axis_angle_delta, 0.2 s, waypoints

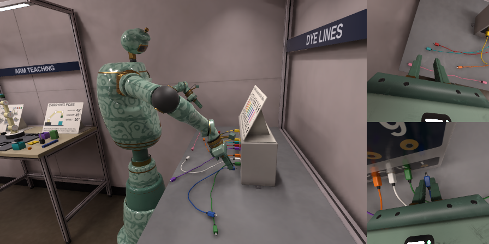R 469 -371 67, 45 -14 -88, -30 -95 -1, 13. L 455 337 206, 60 -16 -78, -27 -96 -1, 30. Base. Camera 224 -1155 528, 5 96 -28, 99 -8 -8

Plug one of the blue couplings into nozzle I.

right position: 0.1 0.0 0.0; rotation: -0.08 0.90 -0.42 0.6; gripper: 0.0
left position: 0.0 0.0 0.0
base: 0.0 0.0 0.0
